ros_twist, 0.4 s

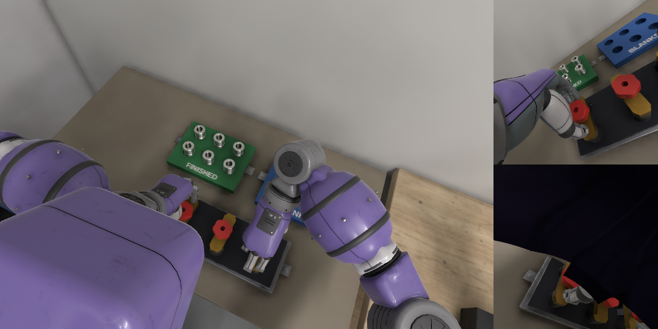R 423 -94 98, 0 1 -100, -100 7 0, 51, tips 15 14 124, 23 80 125, 7 80 125, -10 40 66. L 422 96 96, -1 -1 -100, -100 -6 1, 51, tips 15 -14 125, 24 -80 125, 6 -80 125, -10 -40 65. Camera 262 -84 709, 46 15 -87, 42 -91 7

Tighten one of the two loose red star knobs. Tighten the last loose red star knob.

right_twist: {linear: {x: 0.000, y: -0.001, z: 0.000}, angular: {x: -0.01, y: 0.01, z: 0.88}}
right_gripper: {position: 0.052}
right_thumb: {thumb_x: 0.000, thumb_y: 0.000, thumb_z: 0.000}
right_index: {index_x: 0.000, index_y: 0.000, index_z: 0.000}
right_middle: {middle_x: 0.000, middle_y: 0.000, middle_z: 0.000}
right_ring: {ring_x: 0.000, ring_y: 0.000, ring_z: 0.000}
left_twist: {linear: {x: 0.000, y: 0.000, z: 0.002}, angular: {x: -0.01, y: -0.02, z: 0.88}}
left_gripper: {position: 0.051}
left_thumb: {thumb_x: 0.000, thumb_y: 0.000, thumb_z: 0.000}
left_index: {index_x: 0.000, index_y: 0.000, index_z: 0.000}
left_middle: {middle_x: 0.000, middle_y: 0.000, middle_z: 0.000}
left_ring: {ring_x: 0.000, ring_y: 0.000, ring_z: 0.000}
